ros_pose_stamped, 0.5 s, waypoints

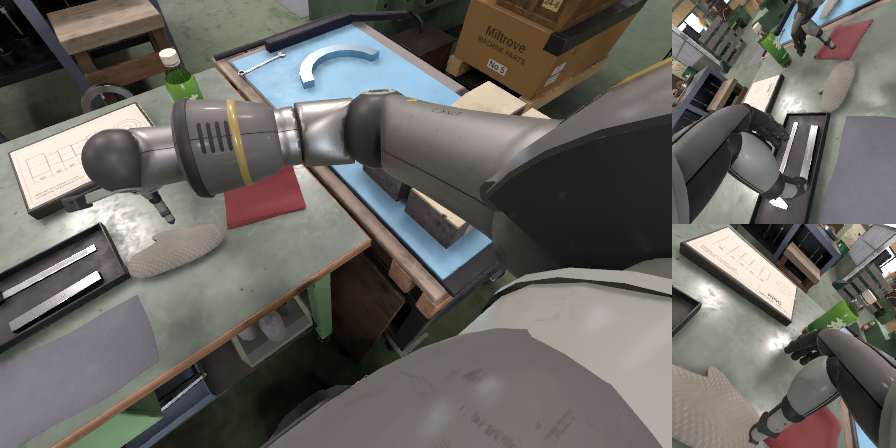R 646 3 862, 1 0 -100, 98 -18 1, 81, tips 13 -11 103, 18 89 104, 3 90 106, -11 90 102, -23 88 86. L 550 289 939, 0 0 -100, -77 64 0, 46, tips 13 -10 104, 18 -68 105, 3 -69 105, -10 -69 102, -23 -71 92. Camera 190 -41 1307, 44 -32 -84, -59 -81 0
right_pose: {position: {x: 0.6461, y: 0.0032, z: 0.8622}, orientation: {x: 0.767, y: 0.641, z: 0.002, w: 0.002}}
right_gripper: {position: 0.0806}
right_thumb: {thumb_x: 0.0127, thumb_y: -0.0109, thumb_z: 0.1031}
right_index: {index_x: 0.0176, index_y: 0.0891, index_z: 0.1039}
right_middle: {middle_x: 0.0031, middle_y: 0.0899, middle_z: 0.1056}
right_ring: {ring_x: -0.0108, ring_y: 0.0903, ring_z: 0.1023}
right_little: {little_x: -0.0232, little_y: 0.0880, little_z: 0.0856}
left_pose: {position: {x: 0.5503, y: 0.2890, z: 0.9386}, orientation: {x: -0.423, y: 0.906, z: -0.001, w: 0.002}}
left_gripper: {position: 0.0459}
left_thumb: {thumb_x: 0.0128, thumb_y: -0.0099, thumb_z: 0.1043}
left_index: {index_x: 0.0176, index_y: -0.0683, index_z: 0.1053}
left_middle: {middle_x: 0.0035, middle_y: -0.0686, middle_z: 0.1050}
left_ring: {ring_x: -0.0104, ring_y: -0.0694, ring_z: 0.1022}
left_little: {little_x: -0.0232, little_y: -0.0712, little_z: 0.0918}

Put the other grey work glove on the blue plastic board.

right_pose: {position: {x: 0.6355, y: 0.0379, z: 0.8045}, orientation: {x: 0.767, y: 0.641, z: 0.000, w: -0.001}}
right_gripper: {position: 0.0800}
right_thumb: {thumb_x: 0.0127, thumb_y: -0.0112, thumb_z: 0.1031}
right_middle: {middle_x: 0.0031, middle_y: 0.0901, middle_z: 0.1055}
right_ring: {ring_x: -0.0104, ring_y: 0.0905, ring_z: 0.1021}
right_little: {little_x: -0.0231, little_y: 0.0879, little_z: 0.0859}
left_pose: {position: {x: 0.5500, y: 0.2891, z: 0.9386}, orientation: {x: -0.423, y: 0.906, z: -0.001, w: 0.002}}
left_gripper: {position: 0.0461}
left_thumb: {thumb_x: 0.0123, thumb_y: -0.0096, thumb_z: 0.1039}
left_index: {index_x: 0.0176, index_y: -0.0681, index_z: 0.1053}
left_middle: {middle_x: 0.0034, middle_y: -0.0689, middle_z: 0.1047}
left_little: {little_x: -0.0233, little_y: -0.0710, little_z: 0.0918}
